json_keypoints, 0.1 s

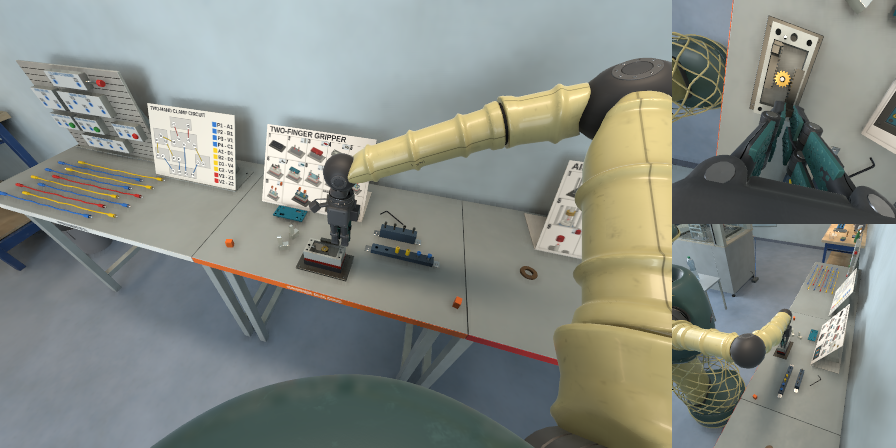R 646 -79 122, 0 -1 -100, 92 -39 1, 9. Base. Head -6 45. Camera 131 -9 705, 70 -7 -71, -11 -99 0
{"arm": {"points": [646.1, -77.6, 242.3, 633.1, -73.0, 122.3, 659.7, -84.3, 122.4]}, "base": [0.0, 0.0, 0.000], "head": [-0.106, 0.790]}

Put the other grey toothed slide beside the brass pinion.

{"arm": {"points": [647.4, -78.1, 235.1, 637.4, -74.1, 115.1, 656.0, -81.9, 115.0]}, "base": [0.1, 0.0, 0.000]}
